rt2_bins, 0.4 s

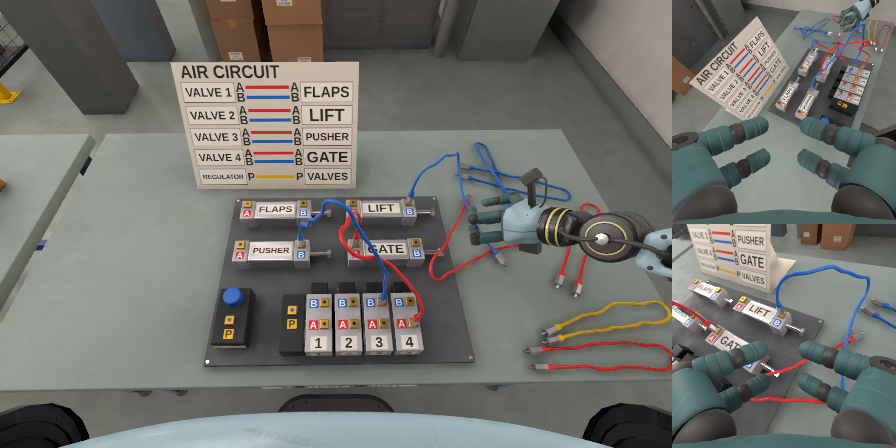R 469 -265 975, 59 51 -62, 53 -83 -18, 26, tips 19 -21 109, 19 21 109, -19 21 109, -19 -21 109. L 381 381 1241, 45 -60 -66, -86 -50 -13, 26, tips 19 21 109, 19 -21 109, -19 -21 109, -19 21 109. Base. Head 0 57. Camera 121 0 1479, 54 0 -84, 0 -100 0

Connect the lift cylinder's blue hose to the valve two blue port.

0 130 64 96 59 204 94 196 128 128 128 128 128 128 128 128 128 128 128 128 128 128 128 128 128 128 195 128 128 128 128 128 128 128 128 128 128 128 128 128 128 128 128 128
